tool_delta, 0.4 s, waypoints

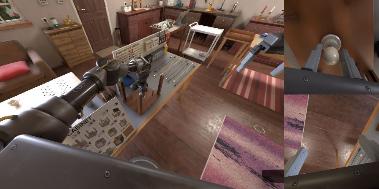R 450 222 308, 0 100 0, -98 0 21, 110. L -1 618 525, 0 100 0, -36 0 93, 39. Base. Head 12 50. Camera 1454, 0 77 64, 100 0 0

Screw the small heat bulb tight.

R500500500 L500499500500500453500 B500500500
